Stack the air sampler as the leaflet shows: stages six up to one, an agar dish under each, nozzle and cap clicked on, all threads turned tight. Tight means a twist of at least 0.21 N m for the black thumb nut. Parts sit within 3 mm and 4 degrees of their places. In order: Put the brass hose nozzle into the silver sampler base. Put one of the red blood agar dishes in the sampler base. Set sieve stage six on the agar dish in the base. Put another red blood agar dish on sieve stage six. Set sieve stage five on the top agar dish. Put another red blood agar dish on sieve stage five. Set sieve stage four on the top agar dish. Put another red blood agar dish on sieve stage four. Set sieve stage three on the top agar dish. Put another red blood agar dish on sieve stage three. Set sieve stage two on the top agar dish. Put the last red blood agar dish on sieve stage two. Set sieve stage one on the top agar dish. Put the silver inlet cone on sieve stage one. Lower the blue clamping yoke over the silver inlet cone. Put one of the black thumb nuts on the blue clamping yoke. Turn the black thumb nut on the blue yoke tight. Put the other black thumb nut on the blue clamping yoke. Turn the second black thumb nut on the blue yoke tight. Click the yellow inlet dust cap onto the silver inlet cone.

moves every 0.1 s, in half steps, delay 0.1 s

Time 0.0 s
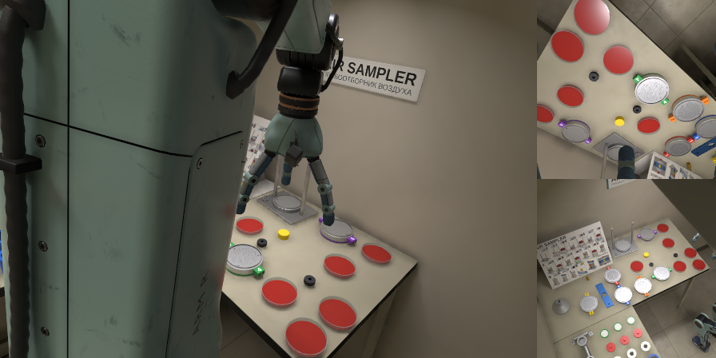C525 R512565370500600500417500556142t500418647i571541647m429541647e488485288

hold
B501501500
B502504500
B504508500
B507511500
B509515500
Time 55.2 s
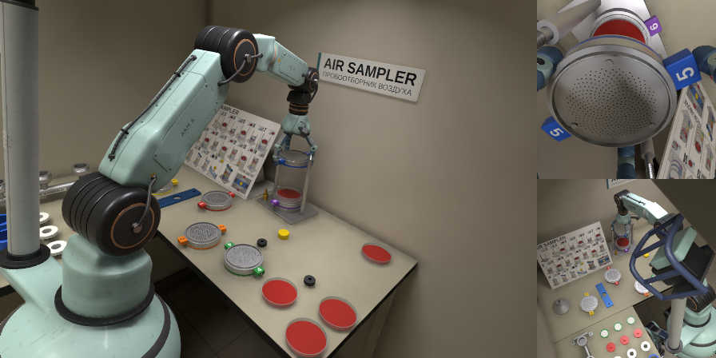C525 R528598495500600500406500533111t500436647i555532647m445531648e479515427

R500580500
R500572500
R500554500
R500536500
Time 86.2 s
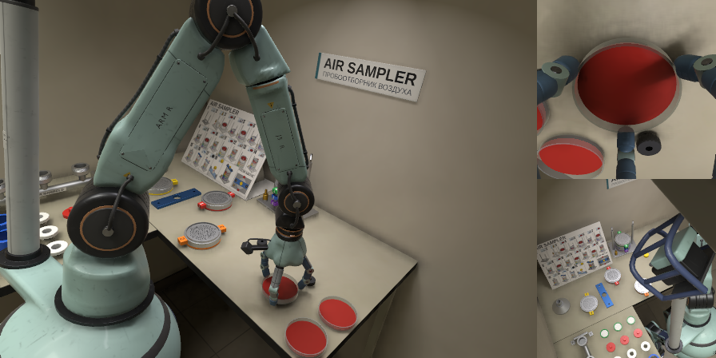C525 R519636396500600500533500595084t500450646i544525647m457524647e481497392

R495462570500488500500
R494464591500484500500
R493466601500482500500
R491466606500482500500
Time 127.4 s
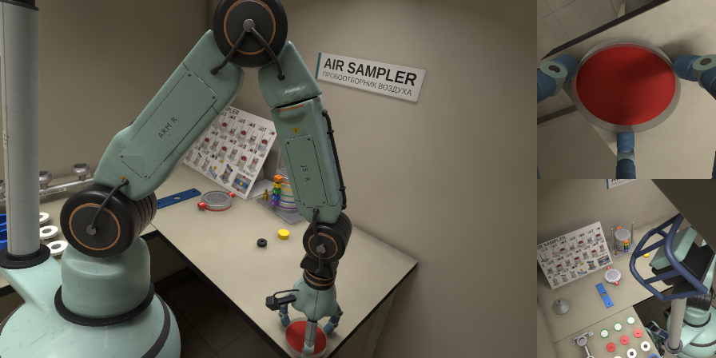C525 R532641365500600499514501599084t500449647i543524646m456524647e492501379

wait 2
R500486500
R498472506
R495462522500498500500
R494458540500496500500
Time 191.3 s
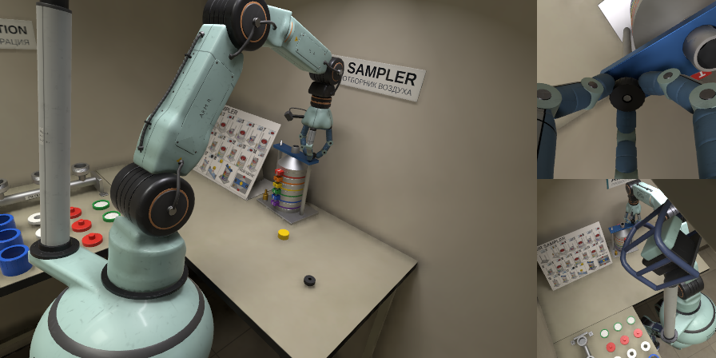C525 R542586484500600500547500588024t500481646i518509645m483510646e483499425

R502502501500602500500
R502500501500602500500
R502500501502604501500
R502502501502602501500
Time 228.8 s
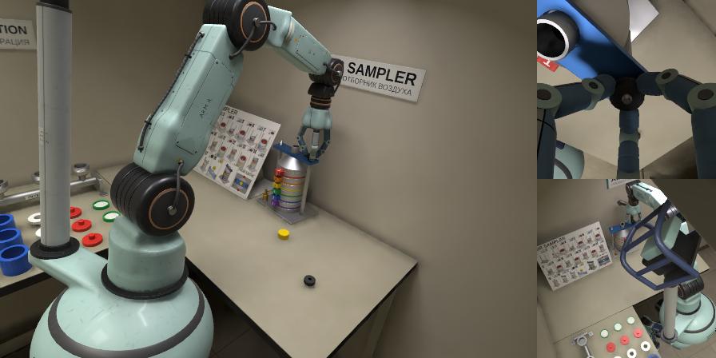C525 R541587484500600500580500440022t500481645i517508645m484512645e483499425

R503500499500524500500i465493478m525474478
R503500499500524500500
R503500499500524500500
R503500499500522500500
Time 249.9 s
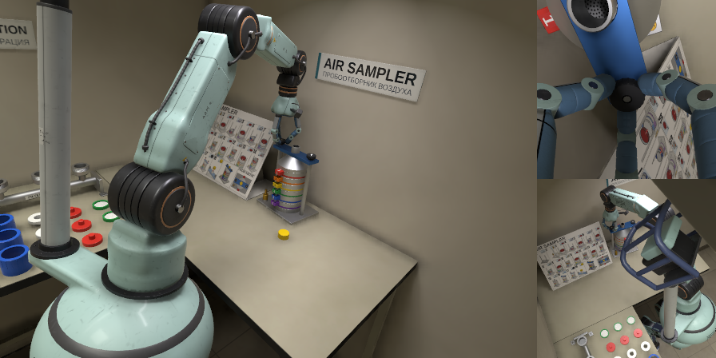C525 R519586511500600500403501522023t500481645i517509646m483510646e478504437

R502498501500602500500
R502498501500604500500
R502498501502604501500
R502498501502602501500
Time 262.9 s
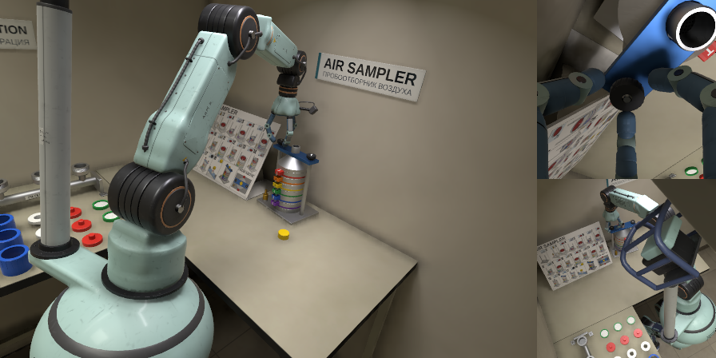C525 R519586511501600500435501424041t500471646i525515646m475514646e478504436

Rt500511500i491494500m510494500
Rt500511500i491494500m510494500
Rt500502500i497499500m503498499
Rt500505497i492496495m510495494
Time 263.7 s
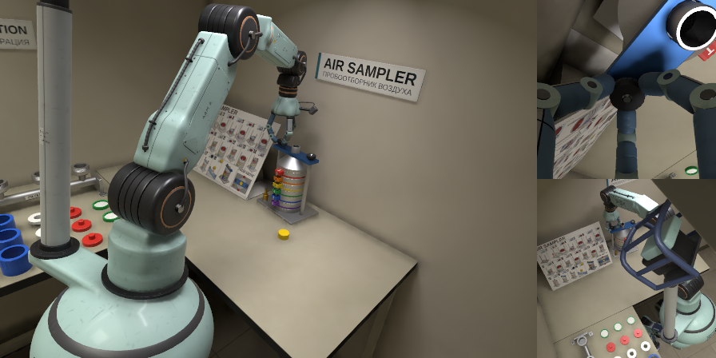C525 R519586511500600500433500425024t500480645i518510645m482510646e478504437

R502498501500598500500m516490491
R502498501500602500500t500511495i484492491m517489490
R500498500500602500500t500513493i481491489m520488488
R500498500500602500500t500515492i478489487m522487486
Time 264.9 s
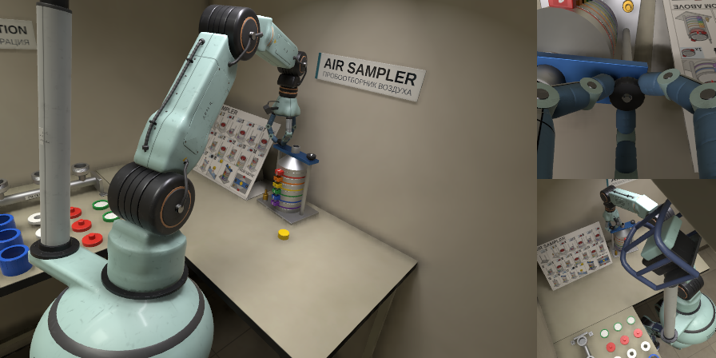C525 R519587511499600500481500598024t500480645i518509645m483509645e479504437

R502500501500604500500
R502500501500602500500
R502498501500602500500
R502500501500602500500
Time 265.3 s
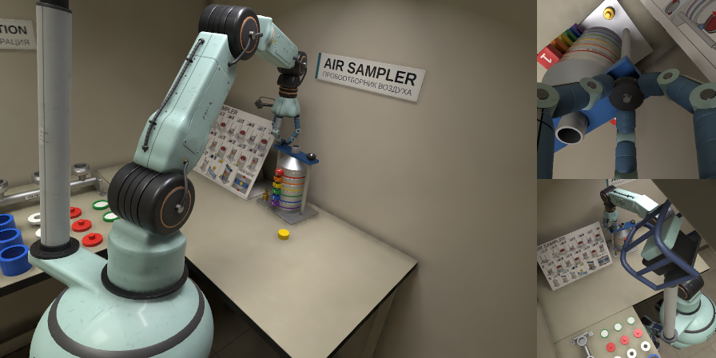C525 R519587511500600500555500584023t500480645i518509645m483509645e479504437

R502500501500604500500
R502500501500604500500
R502500501500604500500
R502500501500602500500
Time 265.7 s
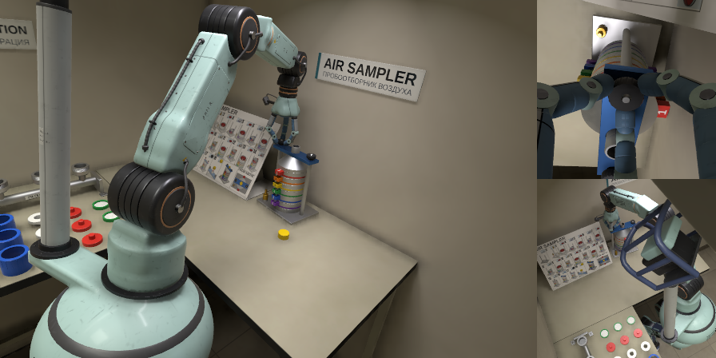C525 R519587511500600500598500522023t500480645i517509645m482509645e479504437

R502500501500604500500
R502500501500596500500
R502500501500560500500t500517491i479489487m523488486
hold
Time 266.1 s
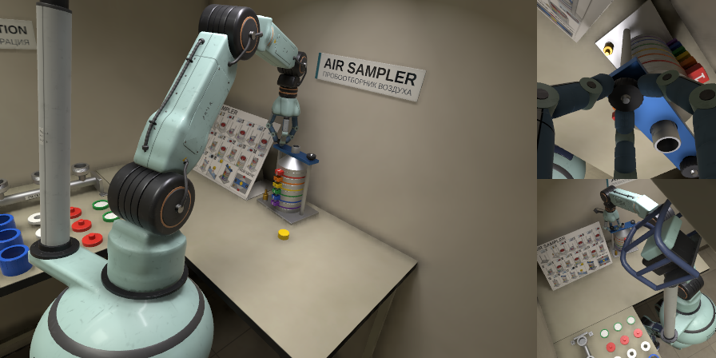C525 R519587511500600500586500449023t500480645i517509645m482508645e479504437

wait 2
Rt500509496i489494494m513494494
Rt500499500i499500500m501500500
Rt500498500i502501500m498501500
Rt500496500i504502500m497502500
R500500500t500497500
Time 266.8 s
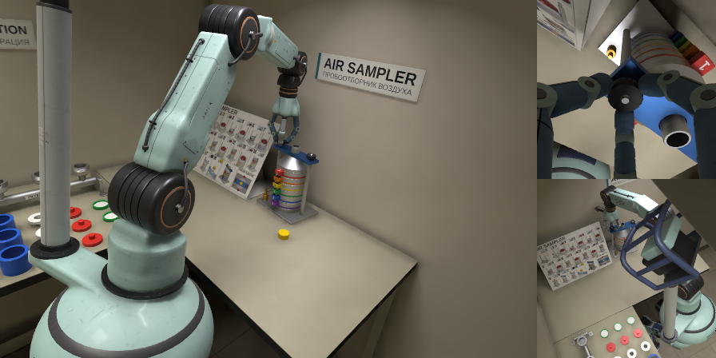C525 R519587511500600500581500441026t500479645i517510645m480509646e479504437

hold
Rt500498500i503502500m498502500
Rt500497501i503502501m497503500
R500500500500478500500t500497501i503502502m497503501
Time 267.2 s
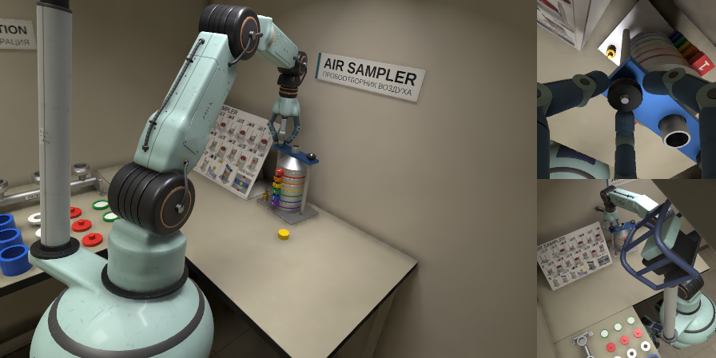C525 R519587511500600500581500441034t500475645i521512645m477511646e479504437

R500500500500436500500i503502502
R500500500500408500500t500498501i502501501
R500500500500400500500
R500500500500398500500m500501500
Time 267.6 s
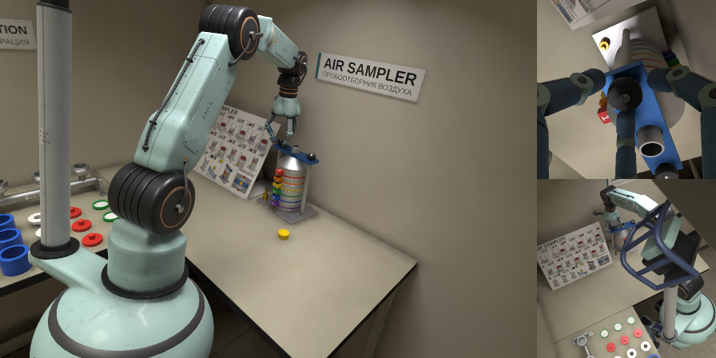C525 R519587511500600500599500488041t500472646i524514647m475514647e479504437

R501500498500398500500
R501500498500398500500
R500500500500398500500
R499500502500398500500
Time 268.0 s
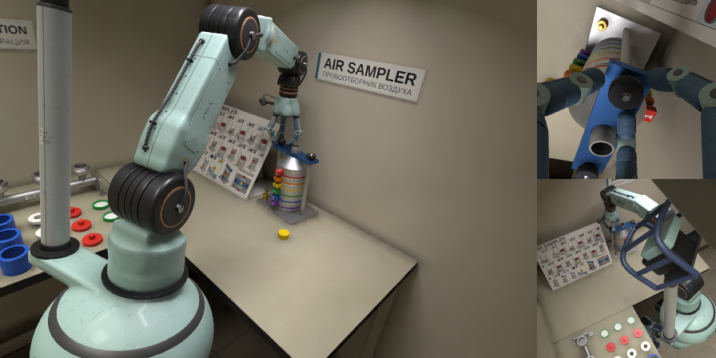C525 R519587511500600500580500560041t500471647i525514647m475514647e479504437

R500500500500396500500
R500500500500398500500
R500500500500398500500
R500500500500398500500
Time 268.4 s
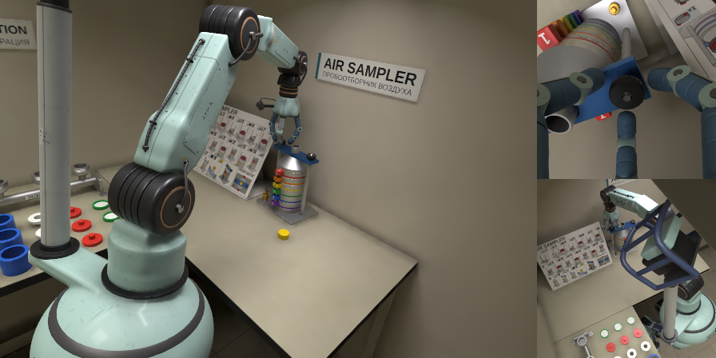C525 R519587511500600500515500599041t500471647i525514647m475515647e479504437

R500500500500398500500
R500500500500398500500
R500500500500398500500
R500500500501398498500
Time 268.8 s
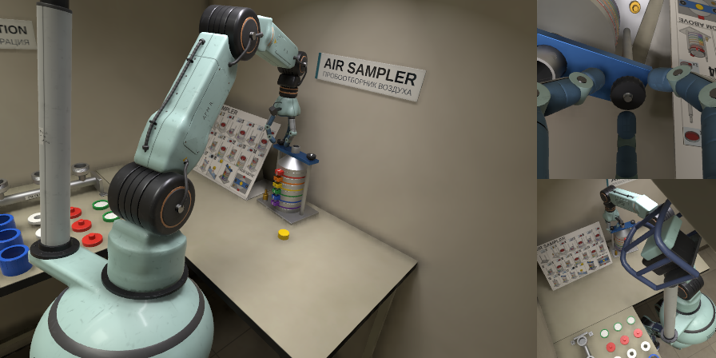C525 R519587511500600499442500582041t500471647i525514647m475515647e479505437

R500500500501398498500
R498498499500398500500
R500498500500398500500
R500500500500396500500
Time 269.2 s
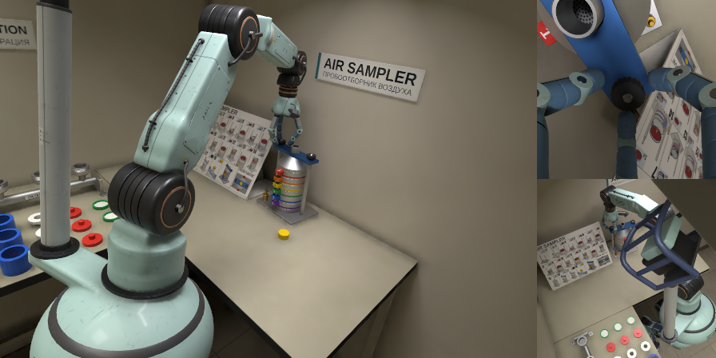C525 R519586511500600500402500518041t500471647i525514647m475515647e478504437

R500500500500398500500
R500500500500398500500
R500500500500398500500
R500500500500420500500
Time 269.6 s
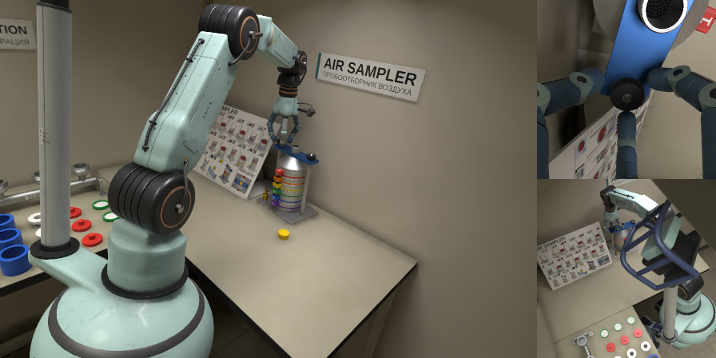C525 R519586511500600500412500453041t500471647i525514647m475515647e478504437

R500500500500462500500
hold
hold
Rt500512500i490494500m510494500
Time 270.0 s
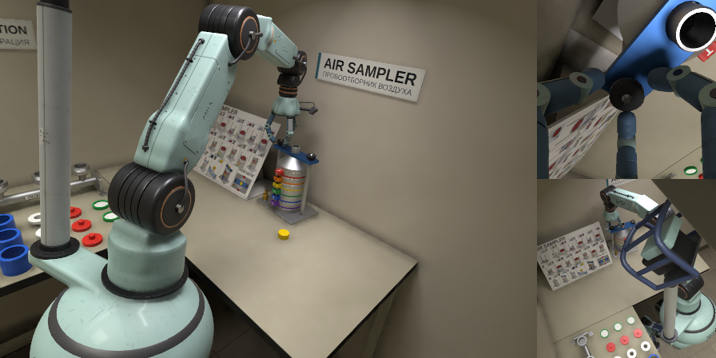C525 R519586511500600500435500424041t500471647i525514647m475515647e478504437

hold
Rt500507500i495497500m505497500
Rt500505497i493496496m508495496
Rt500511494i485492492m516491491
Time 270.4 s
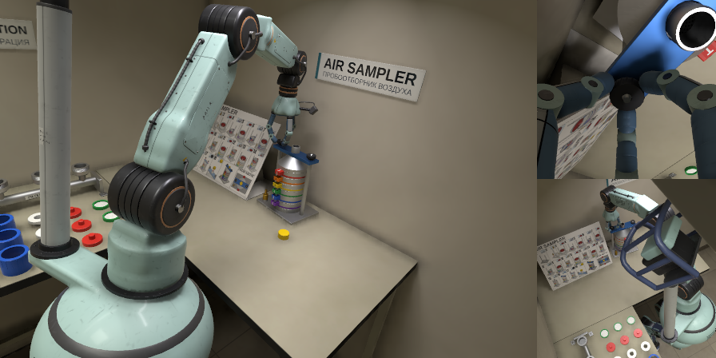C525 R519586511500600500435500424027t500479648i519510647m481511648e478504437

Rt500515492i481490489m520488488
R500500500500522500500
R500498500500564500500m518488490
R500498500500594500500t500513494i483491491
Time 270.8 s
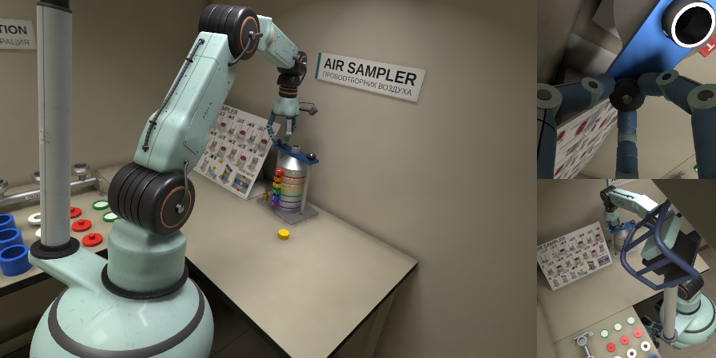C525 R519587511500600500425500434024t500481646i517509646m482511646e478504437

R500498500500600500500t500514493i482490490m519488489
R500498500500602500500t500516492i479489488m521486487
R500500500500604500500t500518491i477488486m524485485
R500500500500602500500t500519490i475487485m525484484
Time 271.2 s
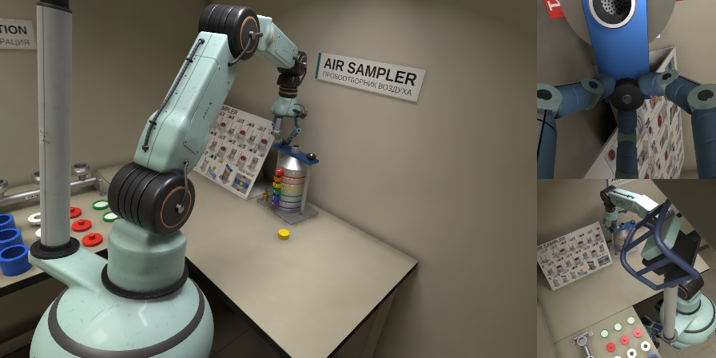C525 R519587511500600500400500504024t500481646i517509646m482511646e478504437

R502498501500602500500
R502498501500602500500m524485484
R502500501500604500500
R501500503500604500500
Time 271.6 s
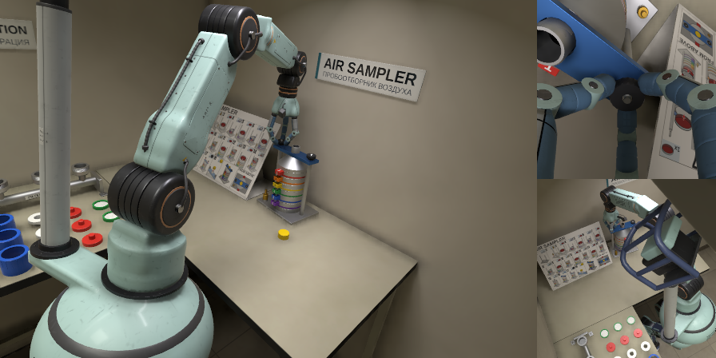C525 R519587511500600500430500572023t500481646i517509646m483510646e478504437

R501500503500604500500
R502500501500602500500
R502500501500604500500
R502500501500604500500
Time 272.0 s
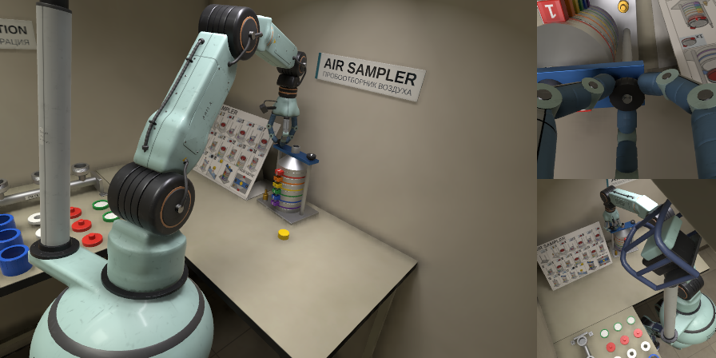C525 R519587511500600500500500600023t500481646i518509646m483510646e478504437

R502500501500604500500
R502500501500602500500
R502500501500604500500
R502500501500604500500
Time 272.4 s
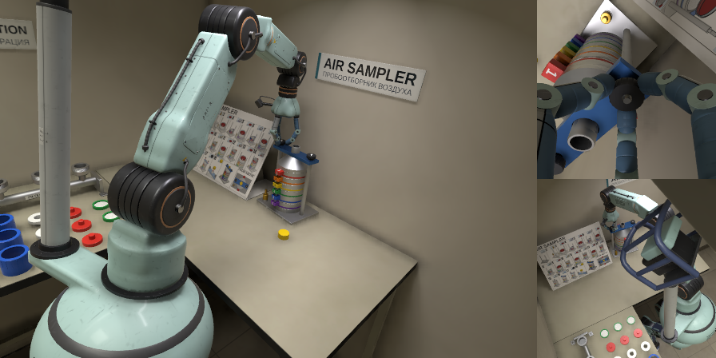C525 R519587511500600500570501572023t500481646i517509646m483510646e478504437

R502500501500604500500
R502500501500602500500
R503500499500604500500
R503500499500604500500
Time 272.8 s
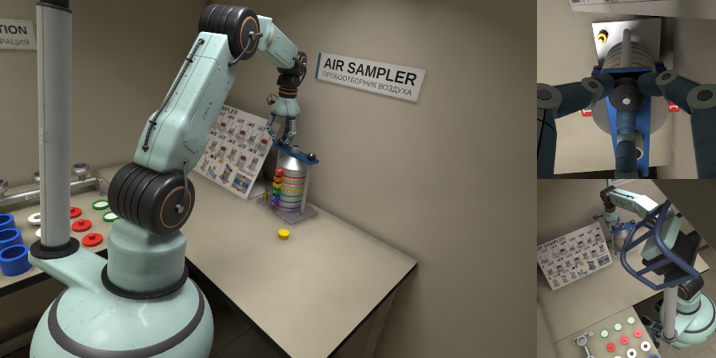C525 R519587511500600500600500502023t500481646i517509646m482510646e479504437

R503500499500604500500
R503500499500580500500
R503500499500540500500
hold
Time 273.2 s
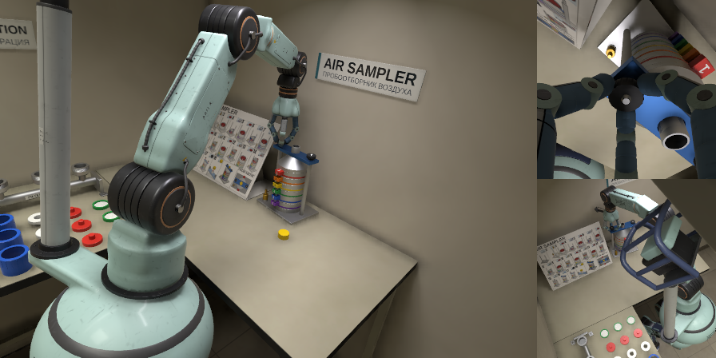C525 R519587511500600500581500442023t500480646i517509646m482510646e479504437

hold
Rt500515493i481491489m519489489
Rt500505498i493497497m507496497
Rt500499500i501500500m499501500
Rt500497500i503502500m498502500
Rt500496500i504503500m496503500
Rt500494500i507505500m495504500
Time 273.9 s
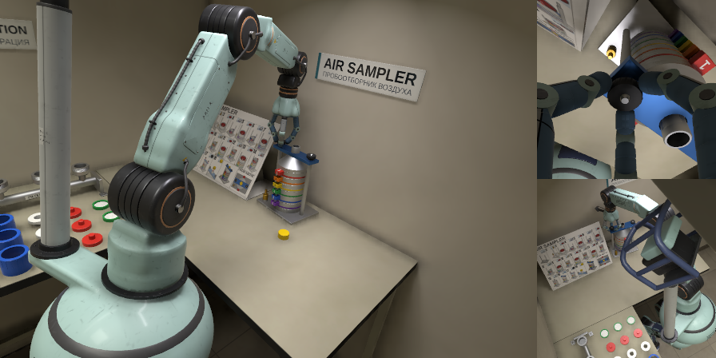C525 R519587511500600500580500440029t500477646i519510646m480511646e479504437

Rt500494500
Rt500497500i504502500
R499500502500492500500
R499500502500456500500
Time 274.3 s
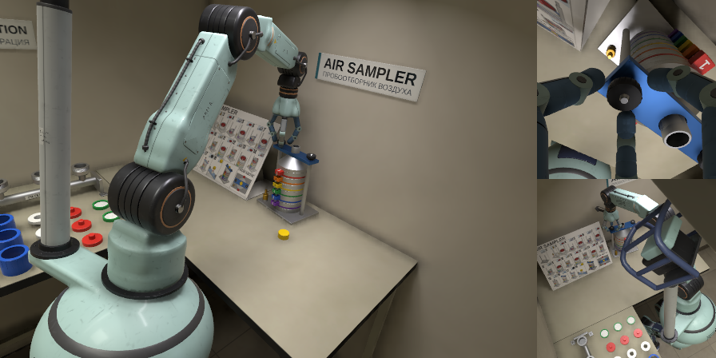C525 R519587511500600500581500441041t500471646i525514646m475514646e479504437

R500500500500418500500
R500500500500402500500
R500500500501400498500
R500500500501398498500
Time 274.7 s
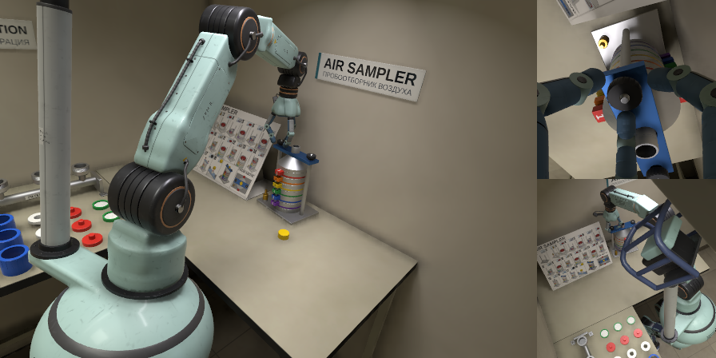C525 R519587511500600500600500496041t500472646i525514646m475514646e479504437

R498500499500396500500
R500500500500396500500
R500500500500398500500
R500498500500396500500
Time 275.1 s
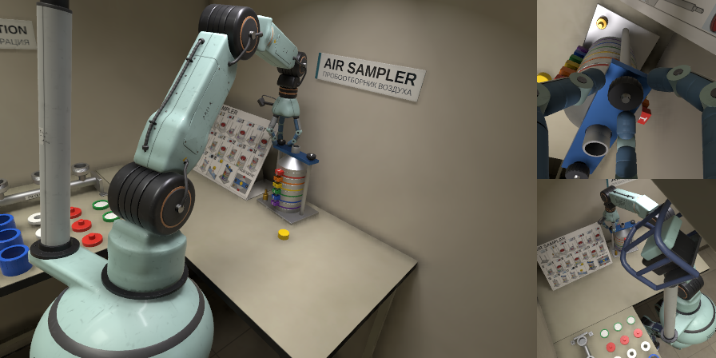C525 R519587511500600500574500568041t500472646i525514646m475514646e478504437

R500498500500398500500
R500500500500396500500
R500500500500398500500
R500500500500398500500
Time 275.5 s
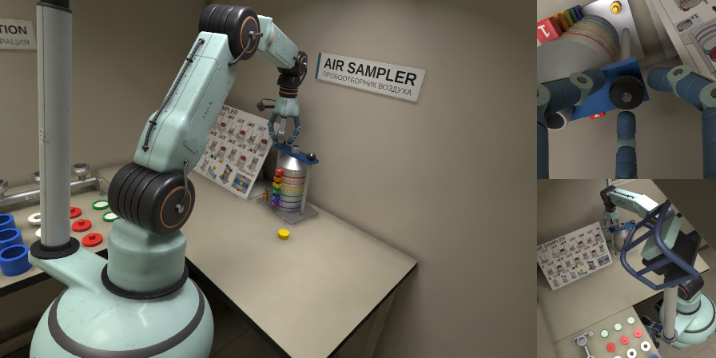C525 R519587511499600500505500600041t500472646i525514646m475514646e479504437

R500500500501400498500
R500500500501398498500
R500500500498398499500
R500500500498396499500
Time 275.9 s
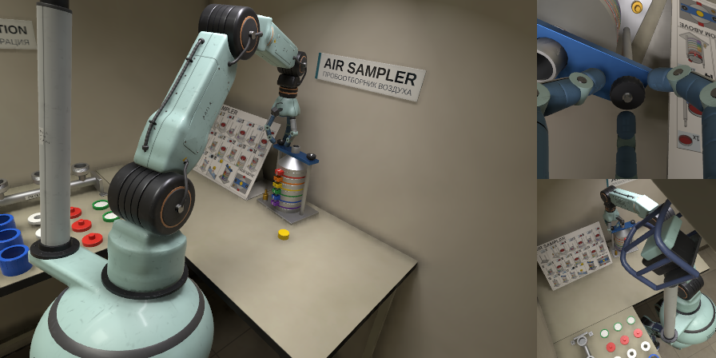C525 R519587511500600500435500576041t500472646i525514646m475514646e478504437

R500500500500396500500
R500500500500398500500
R500500500500398500500
R500500500500396500500
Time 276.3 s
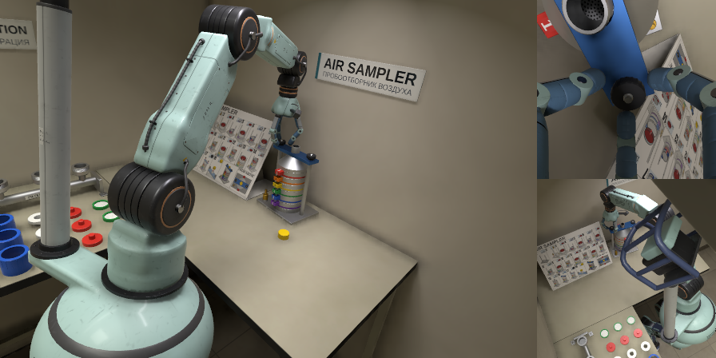C525 R519587511500600499400500509041t500472646i525514646m475514646e479504437

R500500500500396500500
R500500500500398500500
R500500500502406501500
R500500500502440501500
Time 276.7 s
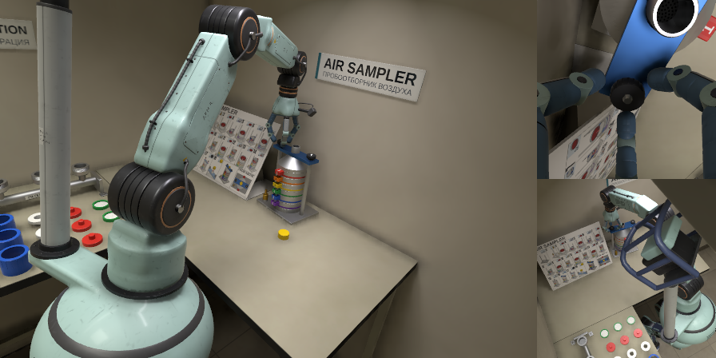C525 R519587511500600500422500437041t500472646i525514646m475514646e479504437

R500500500501478498500
R500500500
R500500500500500500500t500506500i496498500m505498500
Rt500512500i491495500m510495500
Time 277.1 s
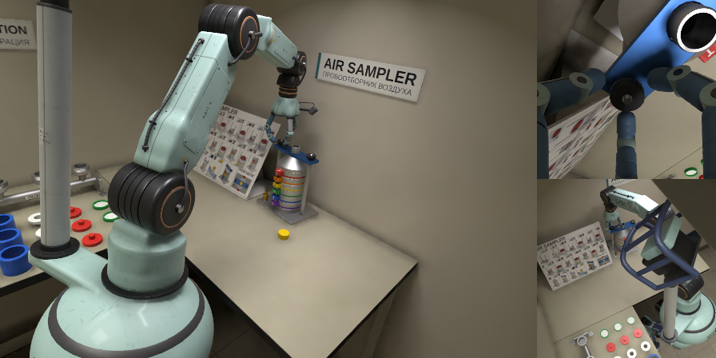C525 R519587511501600500435500424041t500472646i525514646m475514646e478504437

R500500500i491495500m510495500
Rt500505500i492496500m504497500
Ri499500500
Rt500512494i487493493m514491492
Rt500521489i476487485m526485484
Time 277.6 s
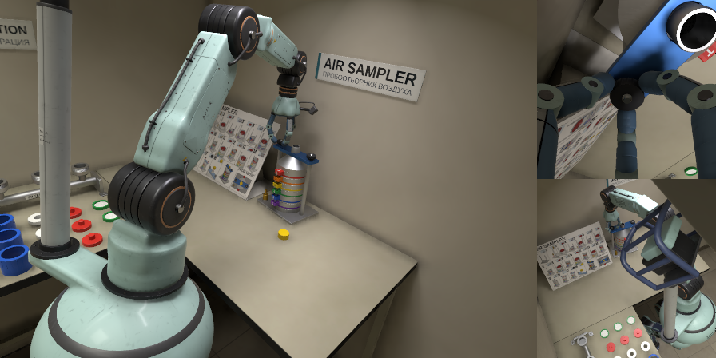C525 R519587511500600500435500424027t500480647i518510647m481511647e478504437

Rt500525486i472485481m530483479
R500500500500508500500t500521489i476487484m526484483
R500498500500542500500t500519490i478488486m524485485
R500498500500580500500
